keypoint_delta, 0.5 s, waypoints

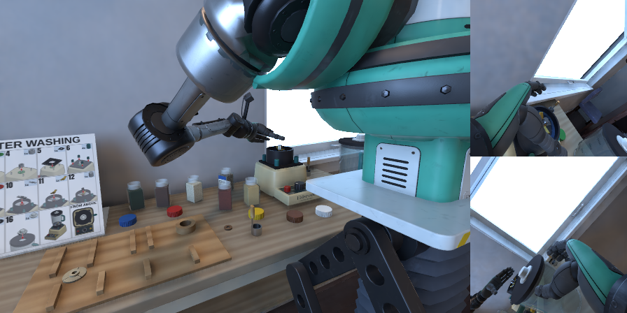R 538 158 780, -98 3 20, 20 0 98, 71, tips 15 4 125, 21 90 126, 4 90 126, -12 90 122, -27 92 108. L 154 136 865, 92 38 13, 14 0 -99, 96, tips 15 23 117, 21 -116 118, 4 -116 119, -12 -116 116, -28 -113 96. Base. Camera 343, -1 24 97, 100 3 0

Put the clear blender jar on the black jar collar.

R499543499495500475505500524t500467489i500532488m500533489r500532489l499525484 L503524501501500501501500501t500498500i500501501m500501500r500500500l500500500
